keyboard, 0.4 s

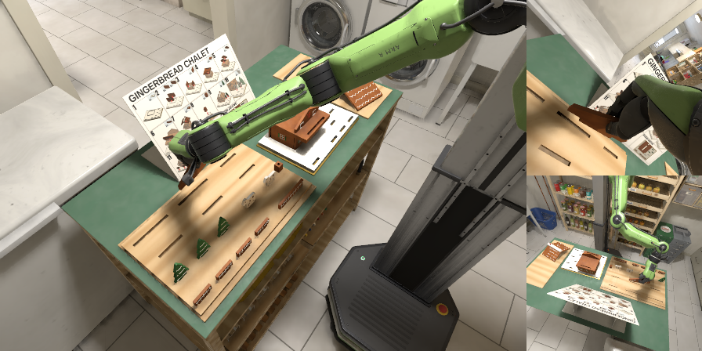R -190 655 565, 7 96 27, -81 -10 58, 3, tips 14 35 125, 24 52 126, 6 55 126, -10 43 56. Base. Camera 836, -1 78 62, 100 1 0

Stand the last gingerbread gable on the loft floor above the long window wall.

> d4 r1 s1 e4 l1 x3
